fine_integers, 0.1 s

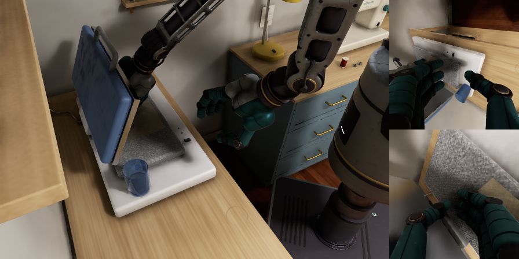R 1022 71 910, 58 -7 -81, -81 6 -58, 16, tips 0 -24 232, 37 21 235, 0 21 234, -37 21 235. L 581 207 1015, 58 -22 -79, -58 57 -58, 60, tips 0 46 232, 37 -42 235, 0 -43 234, -37 -43 234. Camera 441 861 1625, 23 -69 -69, -95 -31 -1
102173,7092,91036,-18014,19576,-6518,1629,0,-2354,23194,3685,2095,23493,0,2104,23448,-3685,2091,23471,58087,20731,101521,-10963,23576,-6412,6049,0,4586,23222,3685,-4240,23470,0,-4293,23435,-3685,-4300,23435

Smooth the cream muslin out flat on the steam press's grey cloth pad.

103090,7115,90431,-17908,19740,-6542,1669,0,-2394,23208,3685,2082,23498,0,2091,23453,-3685,2127,23412,58079,20727,101529,-10961,23575,-6412,6087,0,4609,23212,3685,-4315,23439,0,-4231,23427,-3685,-4310,23428
